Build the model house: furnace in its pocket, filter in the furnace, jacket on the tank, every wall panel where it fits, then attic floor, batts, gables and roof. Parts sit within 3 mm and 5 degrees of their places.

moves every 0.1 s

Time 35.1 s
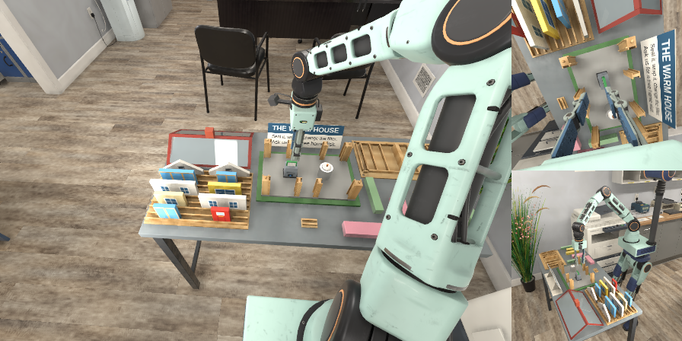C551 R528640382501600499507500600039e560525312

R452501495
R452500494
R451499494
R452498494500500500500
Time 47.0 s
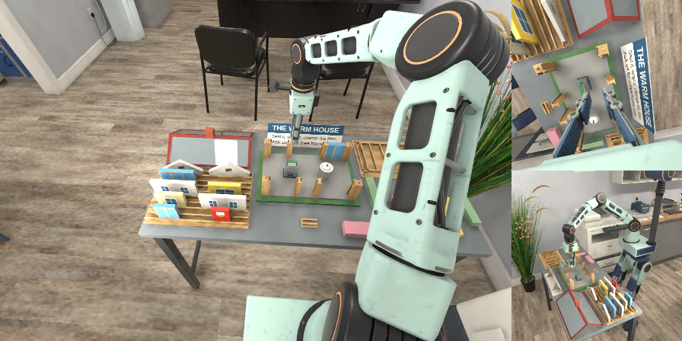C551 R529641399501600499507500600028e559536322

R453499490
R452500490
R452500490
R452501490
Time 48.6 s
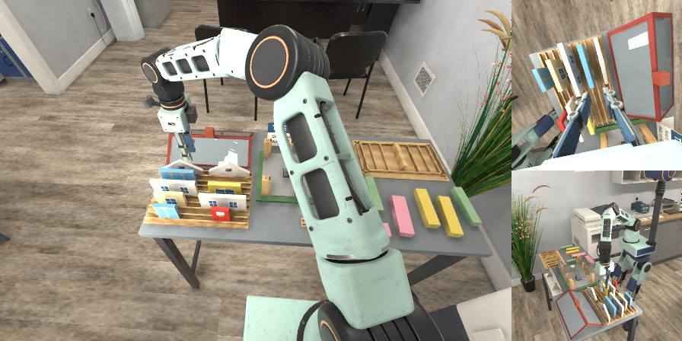C551 R446641381501600499507501600030e509545327

R463520492e475523503
R474534494
R487538498
R495534500
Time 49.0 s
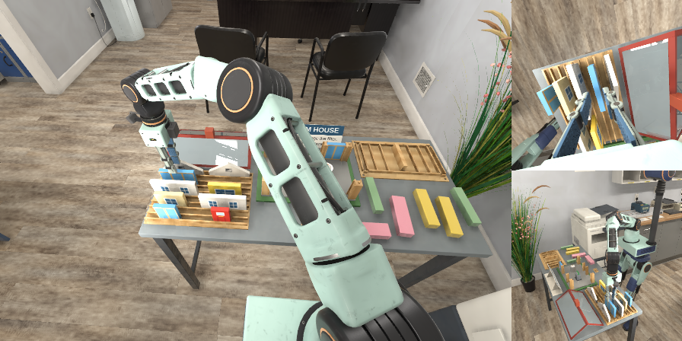C551 R431654378502600499507501600030e499556328

R500525501
R501516501
R500508500
hold
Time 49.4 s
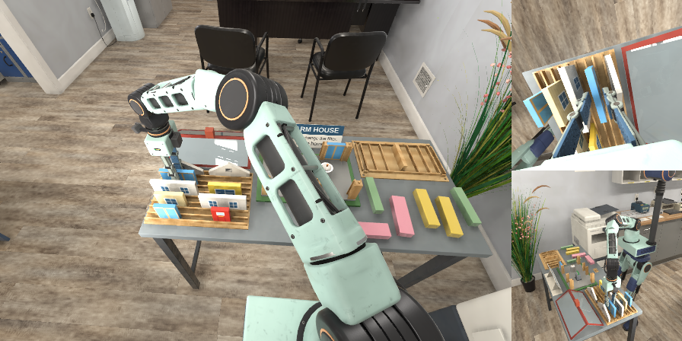C551 R431662378501600499507501600030e498560329

hold
hold
R501500500500500500478
hold
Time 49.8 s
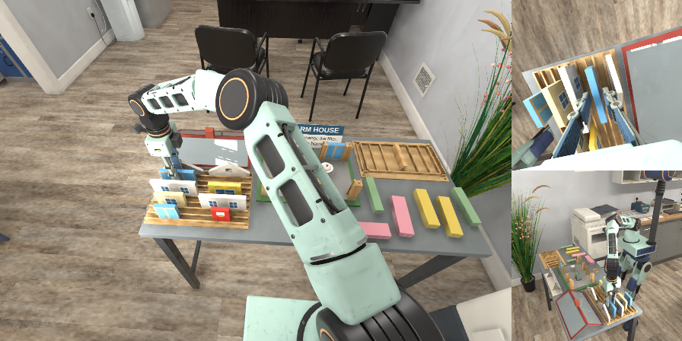C551 R432662378501600500507500600023e499560329

hold
hold
hold
hold
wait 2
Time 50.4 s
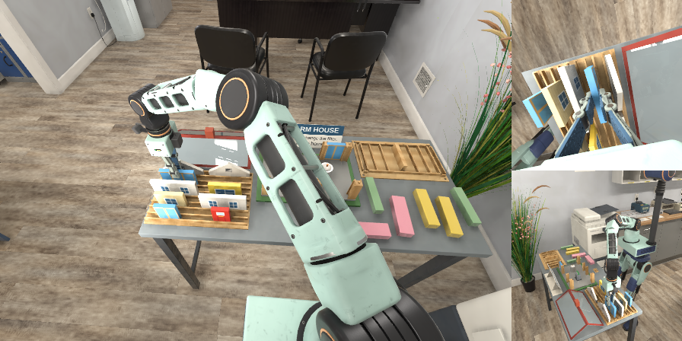C551 R432662378501600500507500600013e499560329

R500492500
R500483500
R500473500
R500466500
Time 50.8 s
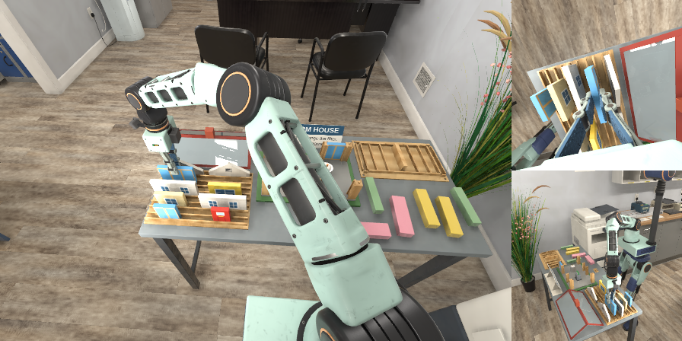C551 R432657378501600500507500600013e499556328

R501458501
R502453502
R506453503
R512458503
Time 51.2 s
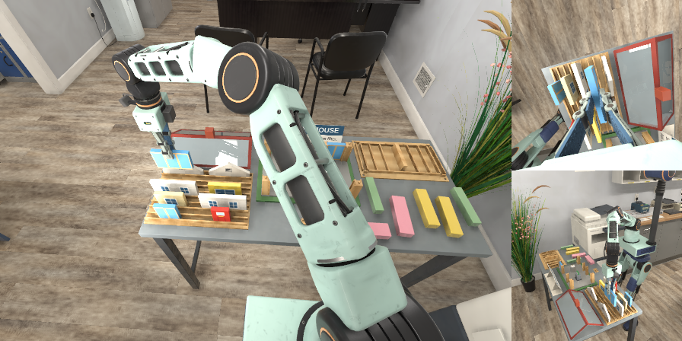C551 R433636379501600500507500600013e502547325

R527474507
R541491510e533485503
R548499512
R550499512
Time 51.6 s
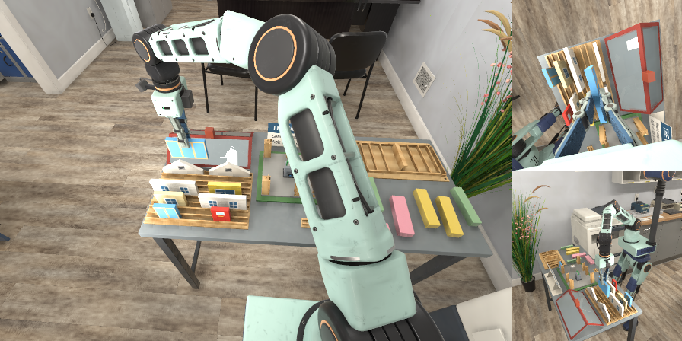C551 R449629383501600500507500600013e514540325

R548499512
R547501512
R547501513
R548500514
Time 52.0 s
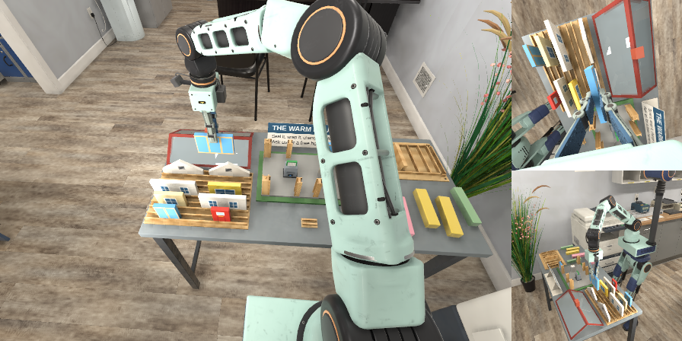C551 R469629388501600500507500600013e527535324

R549499514
R549500513
R548499512
R549500512e527500498
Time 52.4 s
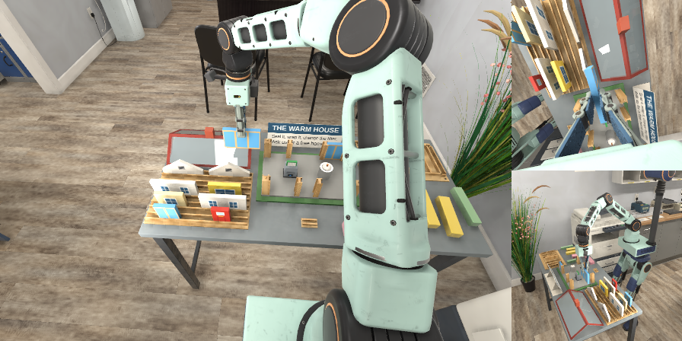C551 R491629394501600500507500600013e539533323

R549500513
R550500513
R549499514
R548499514500500499500
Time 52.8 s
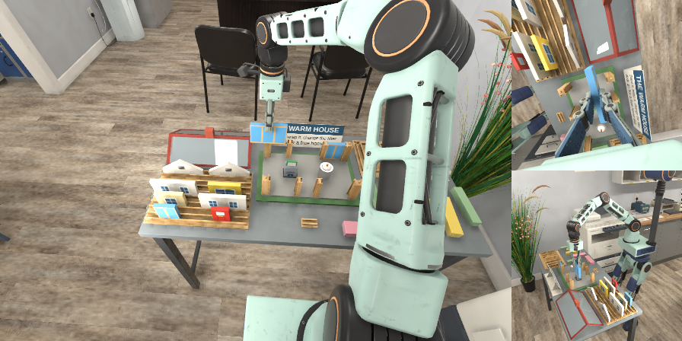C551 R513629400501600499507501600013e550533323

R548499514
R546500512
R547500512
R547501513
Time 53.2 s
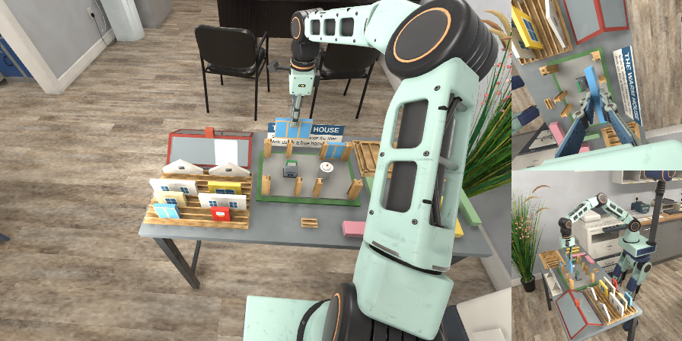C551 R534629405501600499507501600013e558536323

R540505511
R530510508
R517513505
R506514502e507508503
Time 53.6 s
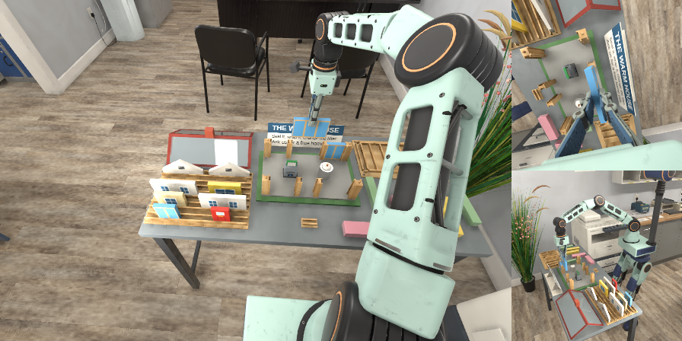C551 R547632409501600499507501600013e562541324

R501511500
R500506500
R500503500
R500504500
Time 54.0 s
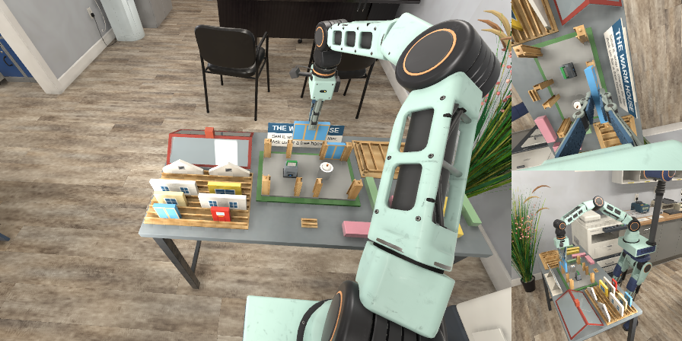C551 R548636409502600499507501600013e564543325

R500504500
R500504499
R500503499
R500502500
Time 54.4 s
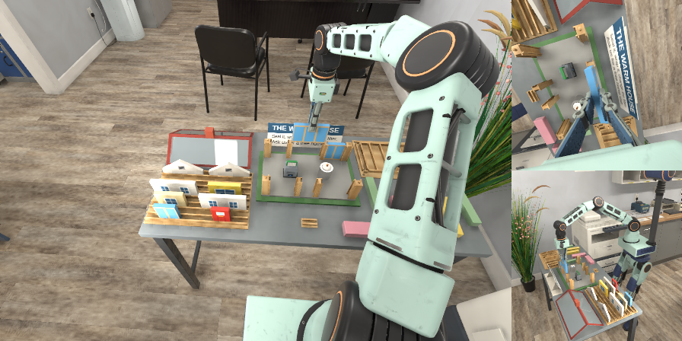C551 R548638409502600499507500600013e564543325

R500501500
hold
hold
hold
R501500500500500501500
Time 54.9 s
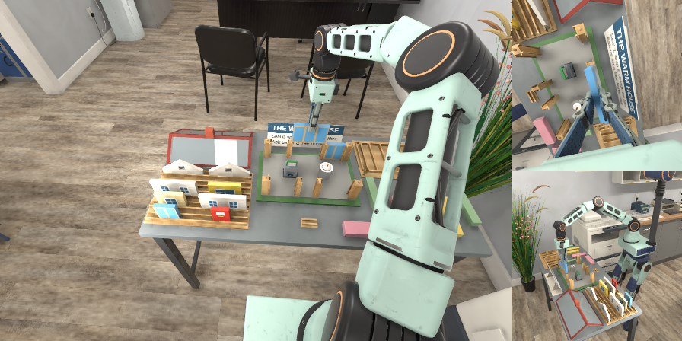C551 R548638409502600499507500600013e564543325

R501501500499500501500
hold
hold
hold
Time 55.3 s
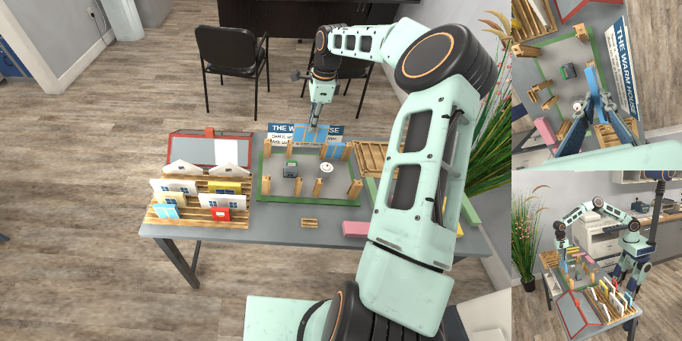C551 R548638409501600498507501600013e565544325

R500501500
R500501500
hold
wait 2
R500501500
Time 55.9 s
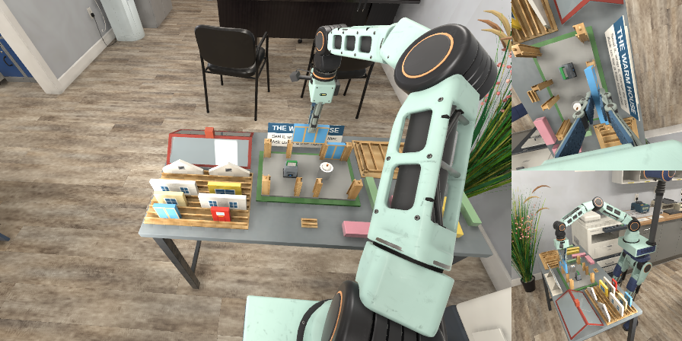C551 R548639409501600499507501600013e564544325

hold
R500502500
R500503499
R500503499
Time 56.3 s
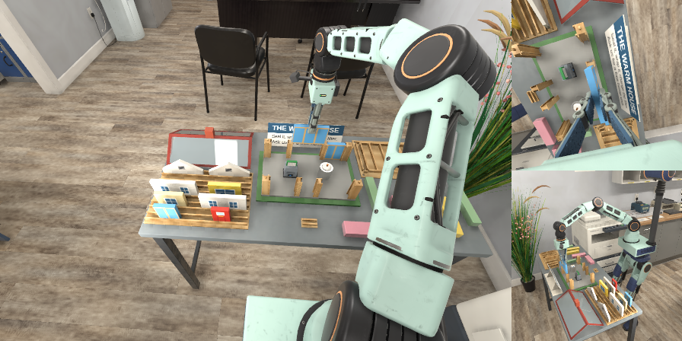C551 R548640409501600498507501600013e565544325

R500503500
R500503500
hold
hold
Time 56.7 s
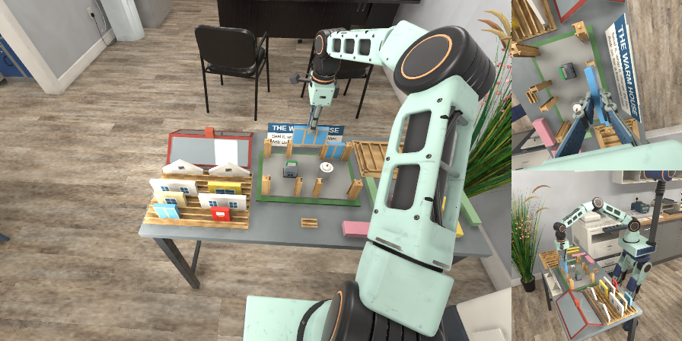C551 R548641409501600498507501600013e565545326

hold
R500503500
R500507500
R499511500
R499514500
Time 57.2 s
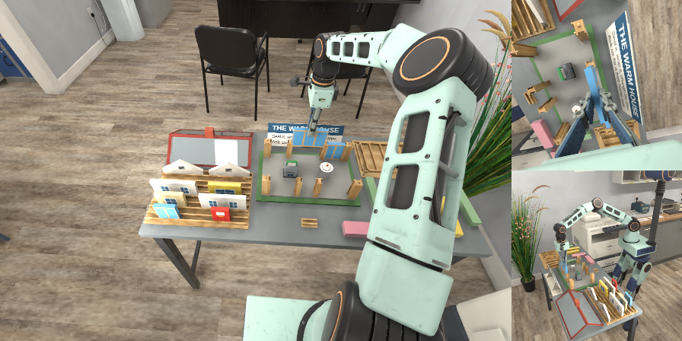C551 R548643409501600498507501600013e565546326

R500515500
R500515501
R500515500
R500515500
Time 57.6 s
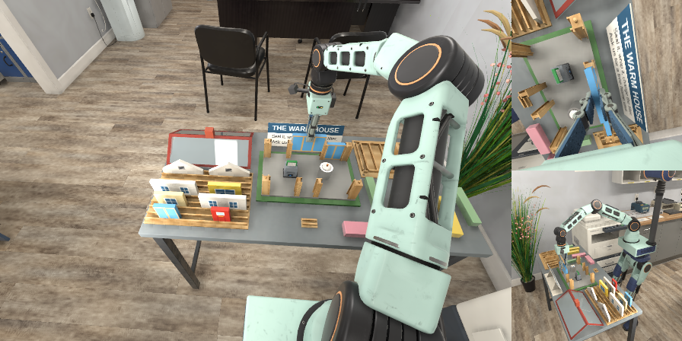C551 R548650409501600498507502600013e565549328

R500515500
R500515500
R500512500
R500509500
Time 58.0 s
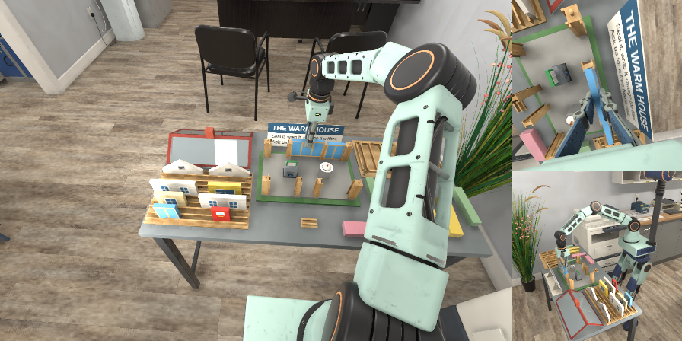C551 R548657409501600498507502600013e565552329

R500506500
R500505500
R500503500
R500502501
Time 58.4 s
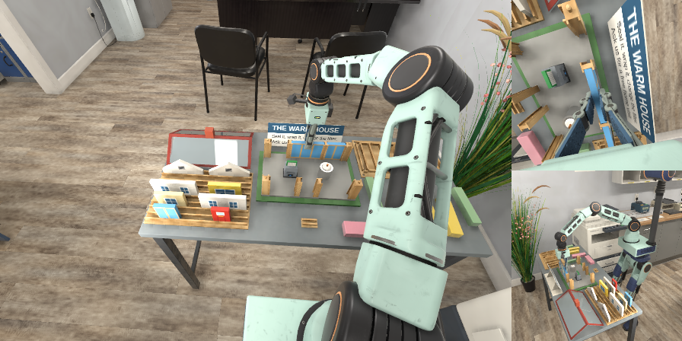C551 R548659409501600498507501600013e565553330

hold
R500501500
hold
hold
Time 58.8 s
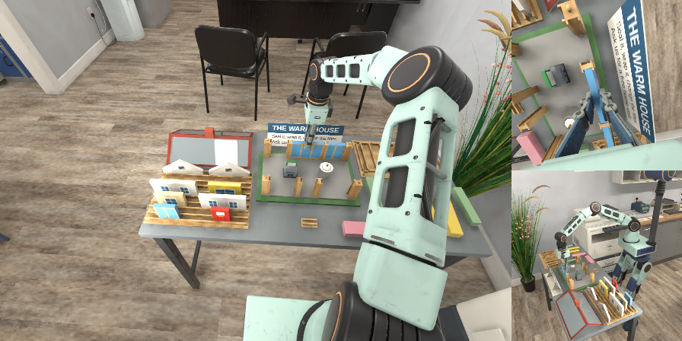C551 R548659409501600499507501600013e565553330

R500501500499500501515
hold
hold
hold
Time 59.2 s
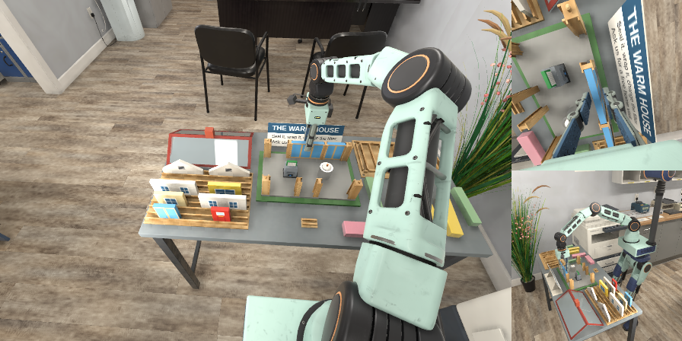C551 R548659409500600498507502600028e565554330

hold
hold
R500493500
R500485500
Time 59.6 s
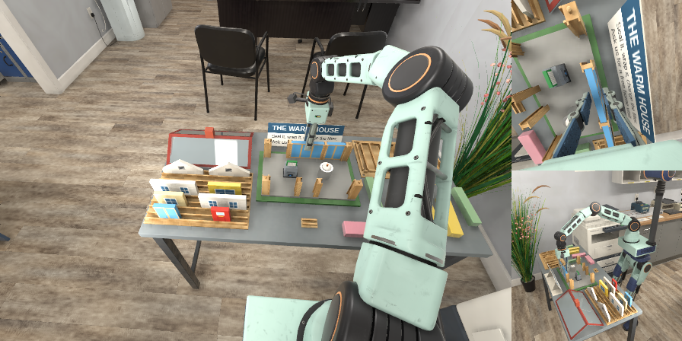C551 R548657409500600498507502600028e565553330

R499474499
R495468498
R485466492
R474472485
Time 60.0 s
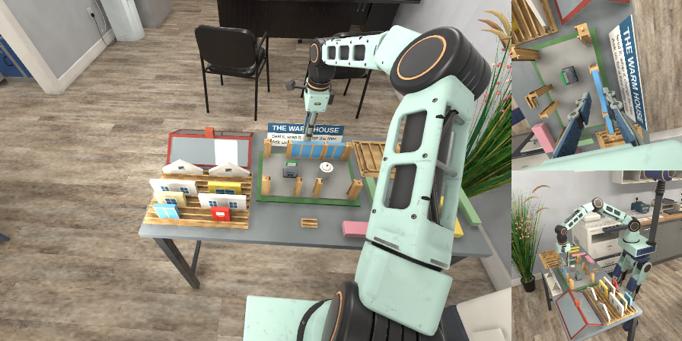C551 R545646407500600498507502600028e564545326

R464484479
R459495477e488482492
R457501476
R458501476500500500500
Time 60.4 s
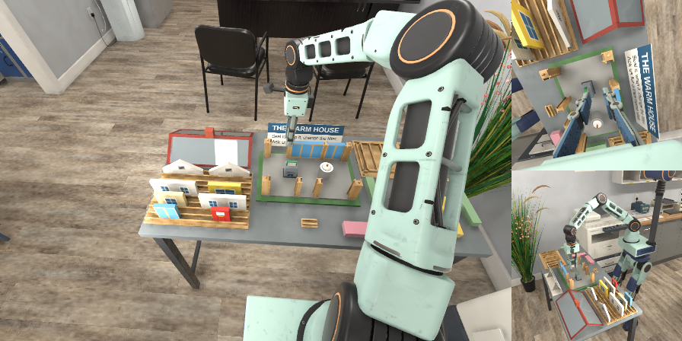C551 R525642396500600498507502600028e558536322

R457500475
R457500475
R456499476
R455499476e482493497
